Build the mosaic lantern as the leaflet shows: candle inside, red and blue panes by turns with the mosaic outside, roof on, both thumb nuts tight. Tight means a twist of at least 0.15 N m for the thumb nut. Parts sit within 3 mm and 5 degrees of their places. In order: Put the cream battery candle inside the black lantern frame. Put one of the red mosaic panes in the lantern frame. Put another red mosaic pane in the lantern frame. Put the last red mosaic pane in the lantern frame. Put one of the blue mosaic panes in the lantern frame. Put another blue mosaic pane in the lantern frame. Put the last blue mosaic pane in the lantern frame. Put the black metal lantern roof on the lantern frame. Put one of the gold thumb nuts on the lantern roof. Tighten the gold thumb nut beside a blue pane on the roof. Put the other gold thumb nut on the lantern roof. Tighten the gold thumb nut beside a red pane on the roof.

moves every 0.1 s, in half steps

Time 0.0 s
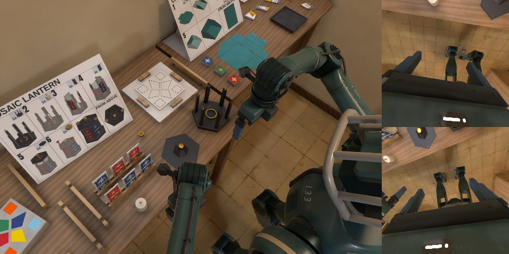C559 R551676357501600500574499567110e605652401 L511706310501600501574498568110e500640235

hold
B504498500
B513492500
B526485500
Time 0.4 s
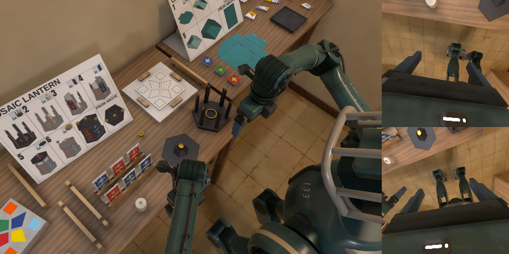C559 R550676361501600500574499567110e604652404 L510706314501600502574498568110e500640238

B537478500
B545474500
B549472500
B549472499
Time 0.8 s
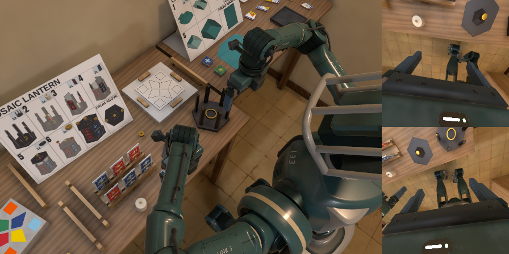C559 R545676384501600500574499567110e600652425 L505706337501600501574498567110e495640259

B546474499
B538478500
B527484500
B515491500
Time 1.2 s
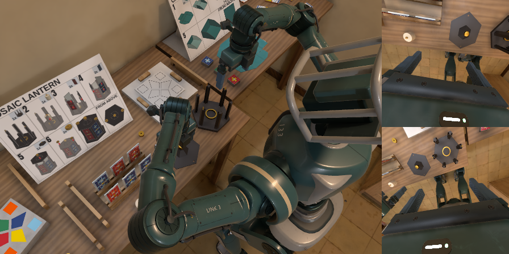C559 R541677401501600500575499567110e595652445 L502706354502600501574498567110e491640279

hold
hold
hold
hold
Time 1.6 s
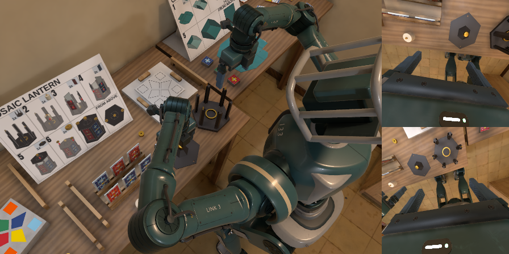C559 R541676401501600500574499567110e595652446 L502706355501600501574498567110e491640280

hold
hold
hold
R500496500 L500496500
R500484500e500484500 L500484500e500484500
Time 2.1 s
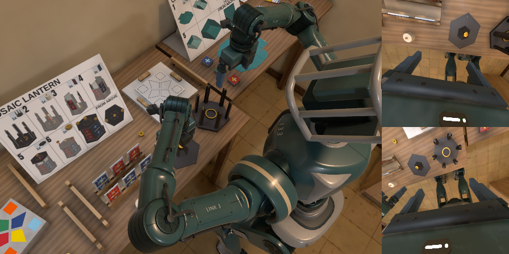C559 R541676402501600500575499567110e595652446 L502705355502600501574498567110e491640280

R500468500e500466500 L500468500e500466500
R500456500e500456500 L500456500e500458500
R500452500e500456498 L500452500e502456500
R500452500e498456498 L500452500e502458498
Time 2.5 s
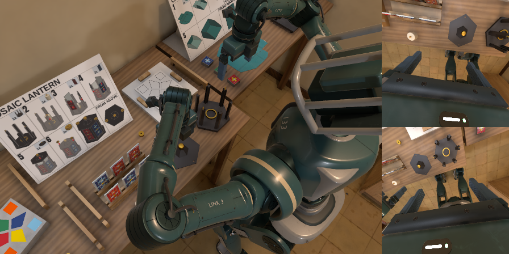C559 R541666402501600500575499567110e595643446 L501695355501600501574498567110e491631280

R500462500e500462500 L500462500e500462500
R500478500e501470504 L500476500e496468501
Re501488504 Le498484502
hold
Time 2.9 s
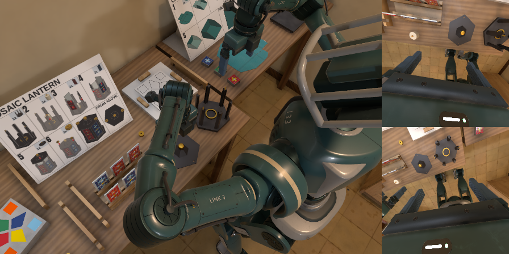C559 R541662402501600500575499567110e595637446 L501691355501600501574498567110e491625280

hold
hold
hold
R510508509e516496510
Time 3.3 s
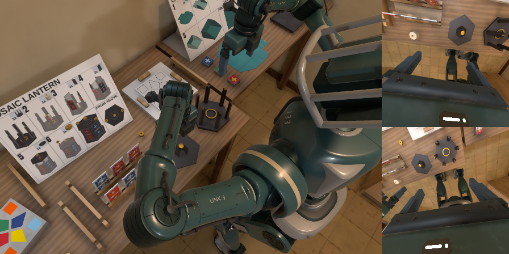C559 R541662402501600500575499567110e595637446 L502691355501600501574498567110e491625280

R523520517e538490521
R538530533e563482529
R549538544e585478534
R557542548e591482531
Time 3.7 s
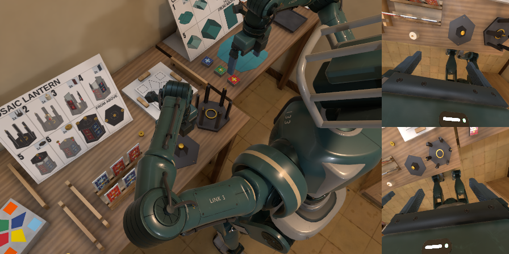C559 R549668408501600500574499567110e609634452 L501691355502600501574498567110e491625280

R559542548e583502531
R559542548e575524531
R558544550
R556542552
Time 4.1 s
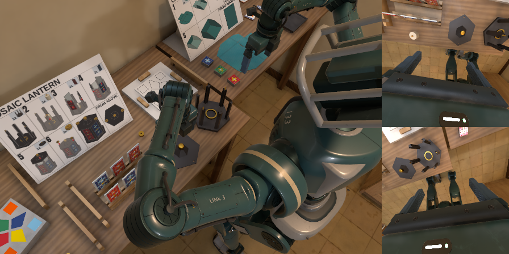C559 R564679420501600500574500567110e627638458 L501691355502600501574498567110e491625280

R556540552 L500500500
R556540550
R554540549
R554542549e576532501
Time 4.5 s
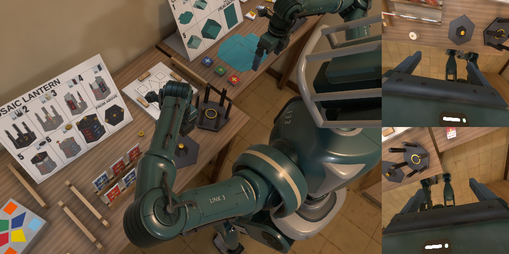C559 R576688431501600500574500567110e643647461 L501691355501600501574498567110e491625280

R554544549e577530495
R556544550e578530489
R558544552e579536485
R558542552e576534480
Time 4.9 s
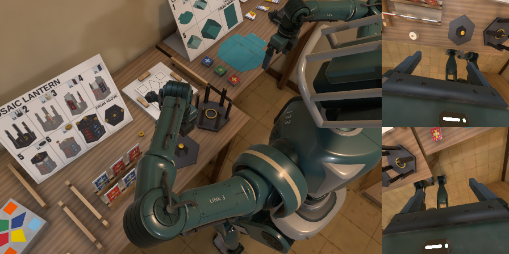C559 R589698442501600500574500567110e661654459 L501691355501600501574498567110e491625280

R554540549
R543532536
R527520525
R511508513
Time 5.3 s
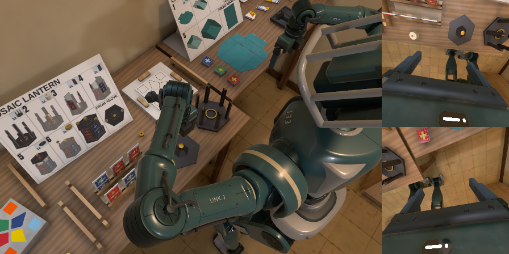C559 R598704450501600500574499567110e673659454 L502691355501600501574498567110e491625280

hold
R500500500
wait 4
L497500497
L489500493500498502500
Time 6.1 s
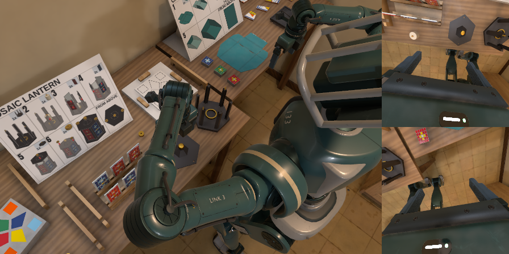C559 R598704450501600500575499567110e673659454 L501691355501600501574498567110e491625280

L482502490502496502500e507502487
L477504484502494502500e510500482
L472504479501494504500e511502478
L466506476501494504500e512506476
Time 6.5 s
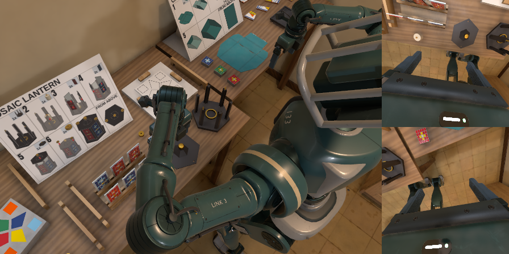C559 R598704450501600500574499567110e673659454 L497691352500600502572499570110e492626276

L463508471499492504500e512508472
L460510466499492504500e515508471
L459512462501492504500e516514467
L460516460501492504500e514518464
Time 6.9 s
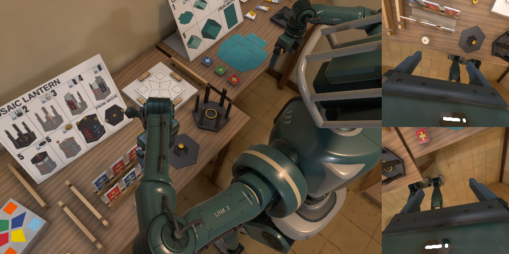C559 R598704450501600500575499567110e673659454 L487694345496600503567501574110e495628269

L463520457501494504500e516520465
L465524457500494502500e514522466
L469528458500494500500e511528468
L470532458e511530470
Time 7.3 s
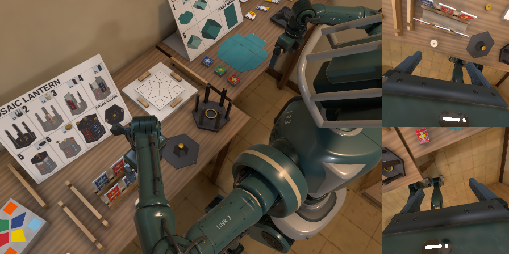C559 R598704450501600500575499567110e673659454 L479699335495600504563500577110e498634261

L476536460500498500500e510534474
L481540465e508536475
L484542470498502498500e504534480
L490544473499504496500e501536486
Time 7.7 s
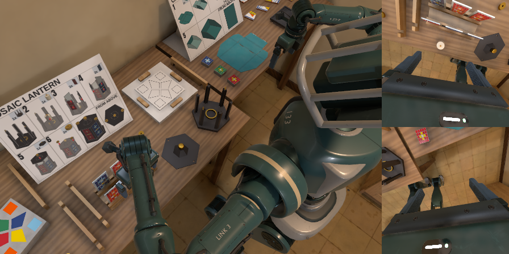C559 R598704450501600500575499567110e673659454 L474708328496600504563500577110e500642255

L493544478498504498500e502538484
L495542485498506498500e498536489
L498540489498508498500e498532491
L500538492498508498500e497530493
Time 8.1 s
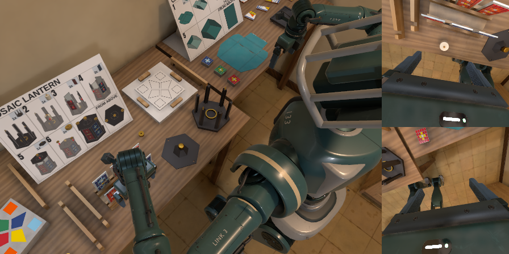C559 R598704450501600500575499567110e673659454 L473717324499600503567498575110e500650253

L501536494498508498500e497526495
L501532496498508498500e497522497
L502526498498508498500e493522503
L502522498498506498500e496520499
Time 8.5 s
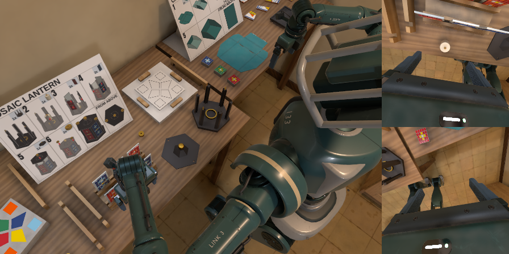C559 R598704450501600500575499567110e673659454 L474724323501600502571498570110e499655252

L500518498498506500500
L502514500
L502508500500502500500
L500504500500502500500
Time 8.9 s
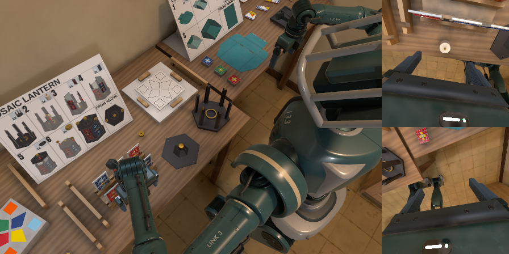C559 R598704450501600500575499567110e673659454 L474728323501600502573498568110e498657253

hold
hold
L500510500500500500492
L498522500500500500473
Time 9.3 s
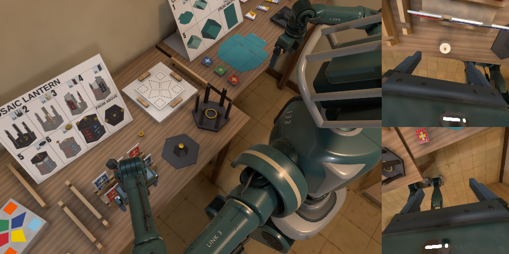C559 R598704450501600500575499567110e673659454 L474729323501600502574498567109e498657253

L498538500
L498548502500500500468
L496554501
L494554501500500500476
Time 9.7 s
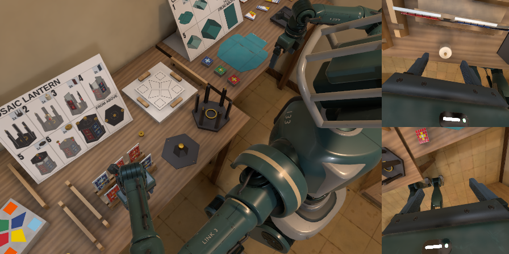C559 R598704450501600500575499567110e673659454 L473739323501600501574498568073e495659255

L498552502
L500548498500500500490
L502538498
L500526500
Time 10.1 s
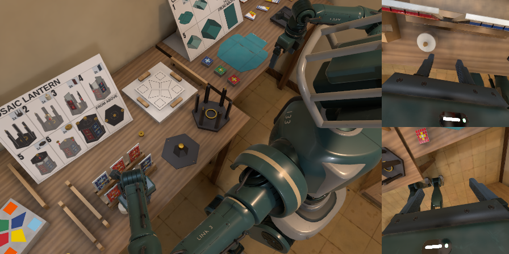C559 R598704450501600500575499567110e673659454 L473749322502600501574498567054e493663257

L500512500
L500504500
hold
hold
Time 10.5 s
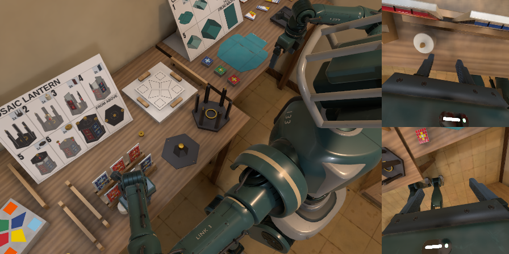C559 R598704450501600500575499567110e673659454 L473751323502600501574498567054e493663258

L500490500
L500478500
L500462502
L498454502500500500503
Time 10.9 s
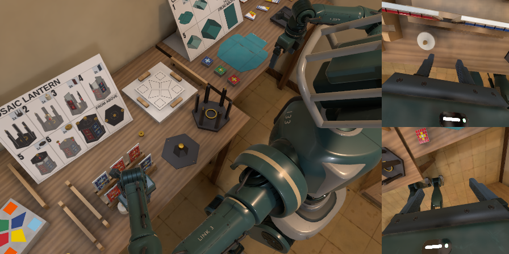C559 R598704450501600500575499567110e673659454 L473745323501600501574498567054e494662257

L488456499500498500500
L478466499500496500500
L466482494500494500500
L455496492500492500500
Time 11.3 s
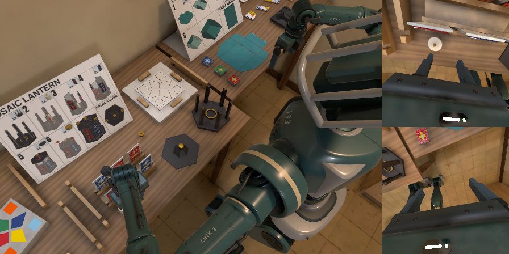C559 R598704450501600500575499567110e673659454 L467739322501600501571498570057e495660256

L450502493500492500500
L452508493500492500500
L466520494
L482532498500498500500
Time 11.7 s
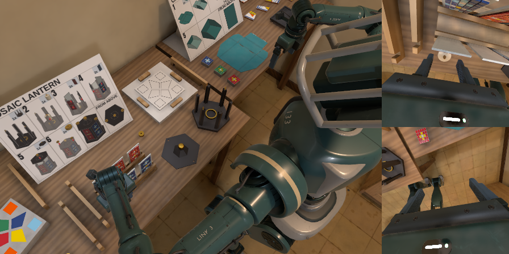C559 R598704450501600500574499567110e673659454 L458742321502600502568498573057e492663258

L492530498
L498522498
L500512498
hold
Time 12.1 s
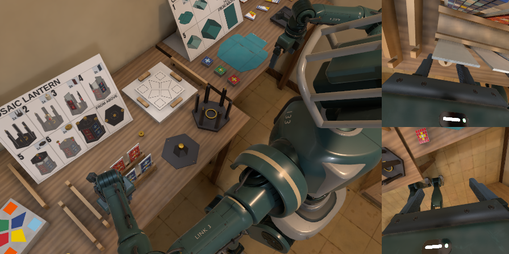C559 R598704450501600500575499567110e673659454 L458746321502600502568498573057e491665259

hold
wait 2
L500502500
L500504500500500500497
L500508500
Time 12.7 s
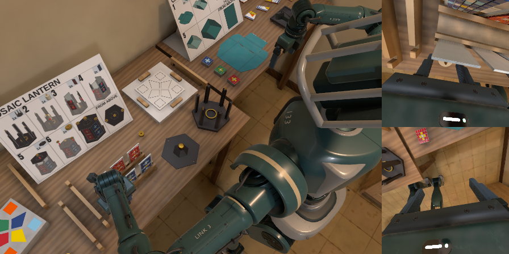C559 R598704450501600500575499567110e673659454 L458747321502600502568498573054e491665259

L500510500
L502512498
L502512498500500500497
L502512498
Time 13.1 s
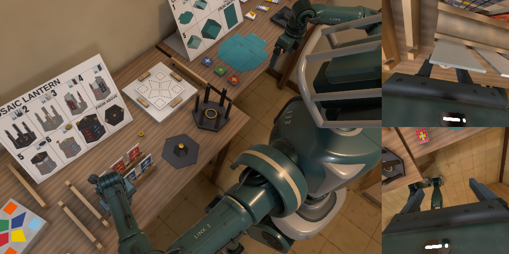C559 R598704450501600500575499567110e673659454 L458749320502600502568498573051e491665260

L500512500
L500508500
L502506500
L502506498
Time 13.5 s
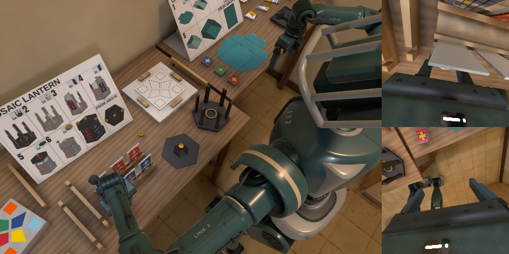C559 R598704450501600500574499567110e673659454 L458750321501600502568498573051e491666260

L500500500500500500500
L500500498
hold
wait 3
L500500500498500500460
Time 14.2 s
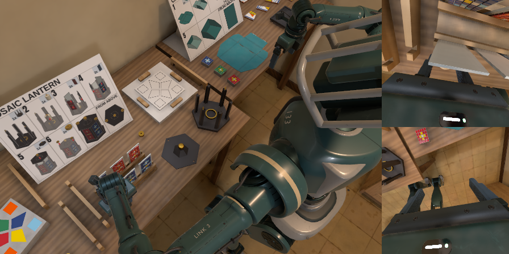C559 R598704450501600500575499567110e673659454 L458750320501600502568498573051e491665260

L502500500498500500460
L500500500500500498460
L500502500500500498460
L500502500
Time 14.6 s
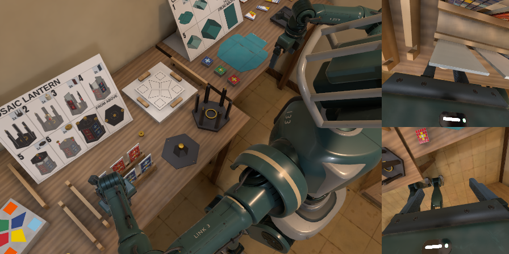C559 R598704450501600500575499567110e673659454 L458750320502600501568498574037e491666260

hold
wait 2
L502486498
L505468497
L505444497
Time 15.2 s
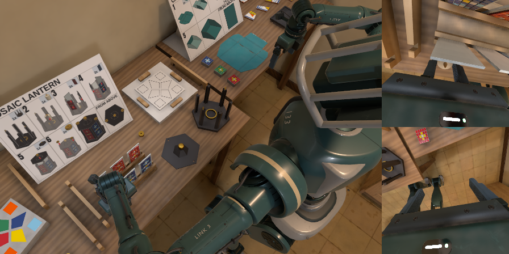C559 R598704450501600500575499567110e673659454 L459747320502600501568498573037e492664259

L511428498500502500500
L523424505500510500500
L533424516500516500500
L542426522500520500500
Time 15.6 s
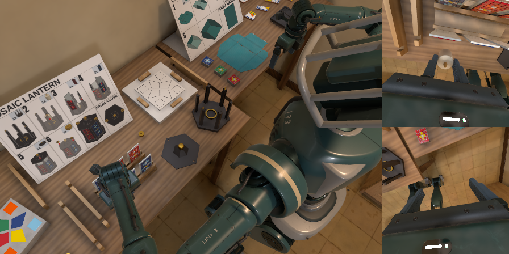C559 R598704450501600500575499567110e673659454 L463730321501600501573498569037e495659255

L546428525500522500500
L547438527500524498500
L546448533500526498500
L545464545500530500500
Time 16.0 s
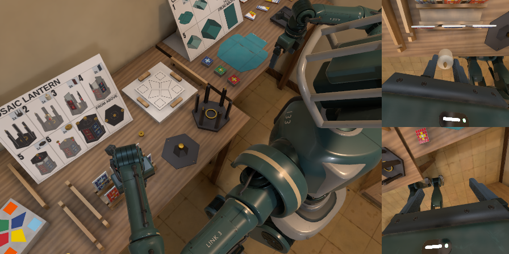C559 R598704450501600500575499567110e673659454 L473717326502600501583498556037e496658255

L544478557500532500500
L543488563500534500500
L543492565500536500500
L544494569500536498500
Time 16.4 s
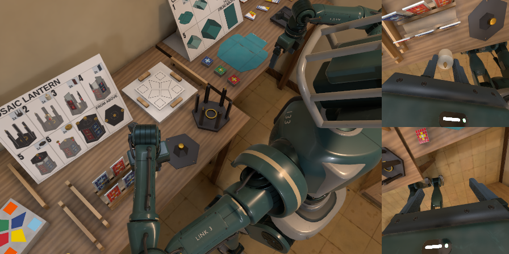C559 R598704450501600500575499567110e673659454 L484713339501600501595498530037e488667265

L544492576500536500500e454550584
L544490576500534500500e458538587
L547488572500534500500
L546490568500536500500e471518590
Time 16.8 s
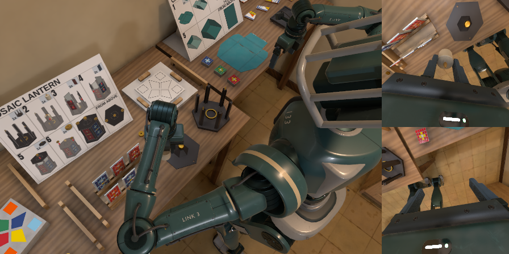C559 R598704450501600500574499567110e673659454 L494710355502600500600498504037e479676284

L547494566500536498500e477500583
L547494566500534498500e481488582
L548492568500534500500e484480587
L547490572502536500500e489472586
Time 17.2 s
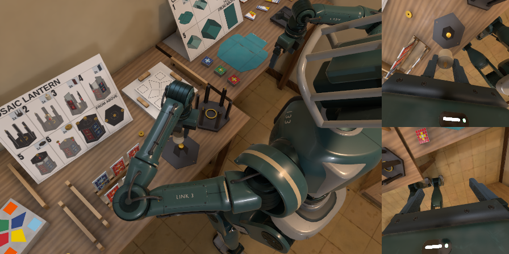C559 R598704450501600500575499567110e673659454 L505709369502600499597498476037e475674304

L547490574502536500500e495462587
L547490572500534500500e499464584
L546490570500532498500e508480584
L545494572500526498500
